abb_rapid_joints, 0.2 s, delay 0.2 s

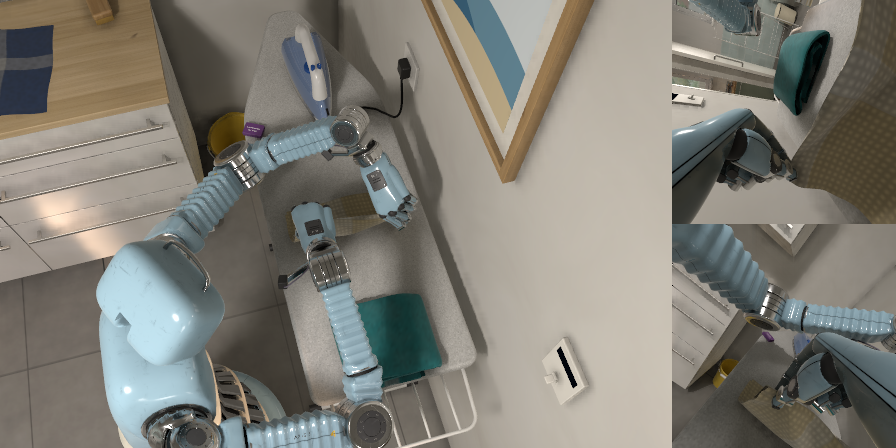R joints 80 22 -48 108 75 -62 5, 383 242 999, 0 11 -99, 1 99 11, 0, tips 16 76 127, 19 90 126, 7 72 69, -9 65 58, -22 62 51. L joints 53 58 -7 88 93 -84 -81, 611 228 994, 57 14 -81, 0 98 18, 0, tips 19 -79 126, 18 -92 126, 6 -61 79, -10 -65 58, -22 -63 51. Torso joints 310. Camera 289 -427 2337, 11 44 -89, 97 -26 -1
T_ROB_R: MoveAbsJ [79.9,21.6,-48.0,108.2,74.7,-62.1,5.2], vmax, fine, tool0;
T_ROB_R: g_MoveTo 0.0;
T_ROB_R: Set_thumb [15.9,75.9,127.0];
T_ROB_R: Set_index [18.6,90.4,126.2];
T_ROB_R: Set_middle [6.8,71.8,69.3];
T_ROB_R: Set_ring [-9.5,64.6,57.9];
T_ROB_R: Set_little [-21.9,62.3,51.0];
T_ROB_L: MoveAbsJ [53.4,58.2,-7.5,88.1,93.1,-84.3,-80.6], vmax, fine, tool0;
T_ROB_L: g_MoveTo 0.0;
T_ROB_L: Set_thumb [19.0,-79.0,126.2];
T_ROB_L: Set_index [18.4,-92.1,125.6];
T_ROB_L: Set_middle [6.2,-61.4,79.2];
T_ROB_L: Set_ring [-9.9,-64.5,57.5];
T_ROB_L: Set_little [-21.8,-62.8,50.6];
Set_torso [309.7];

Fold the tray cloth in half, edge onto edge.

T_ROB_R: MoveAbsJ [68.6,28.8,-48.8,115.5,73.3,-57.6,-0.3], vmax, fine, tool0;
T_ROB_R: g_MoveTo 0.1;
T_ROB_R: Set_thumb [17.6,93.4,120.2];
T_ROB_R: Set_index [22.2,73.6,119.7];
T_ROB_R: Set_middle [6.9,70.5,68.3];
T_ROB_R: Set_ring [-9.6,64.1,58.4];
T_ROB_R: Set_little [-21.2,62.4,51.7];
T_ROB_L: MoveAbsJ [51.7,53.8,-13.7,93.9,84.9,-79.6,-76.5], vmax, fine, tool0;
T_ROB_L: Set_thumb [18.0,-91.8,120.3];
T_ROB_L: Set_index [21.4,-79.1,120.7];
T_ROB_L: Set_middle [7.4,-62.1,74.6];
T_ROB_L: Set_ring [-10.2,-64.7,57.7];
T_ROB_L: Set_little [-21.8,-62.8,49.7];
